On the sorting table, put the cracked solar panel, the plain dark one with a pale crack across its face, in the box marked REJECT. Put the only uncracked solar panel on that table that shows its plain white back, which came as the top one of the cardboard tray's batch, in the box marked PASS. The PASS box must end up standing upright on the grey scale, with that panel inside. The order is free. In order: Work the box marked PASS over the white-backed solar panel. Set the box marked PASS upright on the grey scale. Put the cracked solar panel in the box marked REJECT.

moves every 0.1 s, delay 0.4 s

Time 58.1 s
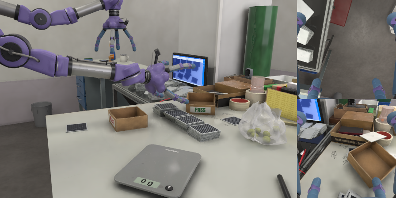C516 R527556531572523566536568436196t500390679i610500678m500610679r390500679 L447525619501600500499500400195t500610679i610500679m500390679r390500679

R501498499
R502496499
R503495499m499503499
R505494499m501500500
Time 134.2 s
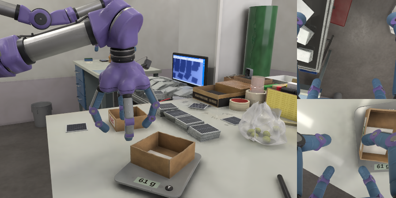C516 R480562412500599514522514404090t500445678i554500679m500554679r446500679 L447525619501600500499500400195t500610679i610500679m500390679r390500679

R468509543498499501500
R469508543498499501500
R469508543498498501500
R467509543
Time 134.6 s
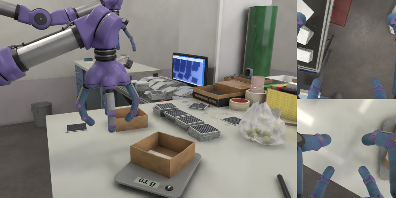C516 R466564429500599511525511404090t500445678i555500679m500554679r445500679 L447525619501600500499500400195t500610679i610500679m500390679r390500679

R466510543498499501500
R467511542498498501500
R469511541498498500500
R471510540498499500500
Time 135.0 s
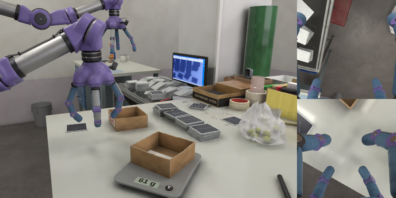C516 R452567447500600508527508404090t500445678i555500679m500554679r445500679 L447525619501600500499500400195t500610679i610500679m500390679r390500679

R474508538498499501500
R478507533
R485505522499499500500
hold
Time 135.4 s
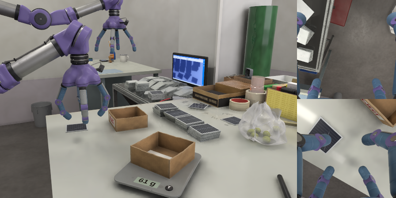C516 R438572464500600505529505404090t500445678i555500679m500554679r445500679 L447525619501600500499500400195t500610679i610500679m500390679r390500679

hold
hold
R500500500
R499504500
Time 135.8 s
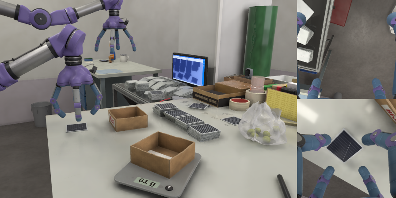C516 R429574475500600503530503405090t500445678i555500679m500554679r445500679 L447525619501600500499500400195t500610679i610500679m500390679r390500679

R496515499499500501500
R493523499
R495522500499500501500
R497517500499500500500
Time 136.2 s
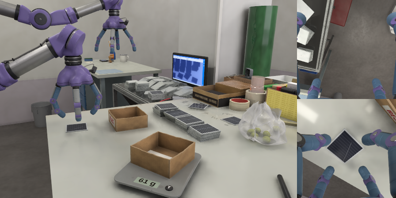C516 R429574475500600503530503405090t500445678i555500679m500554679r445500679 L447525619501600500499500400195t500610679i610500679m500390679r390500679

R499514500499500499500
R499512500
R500507500
hold
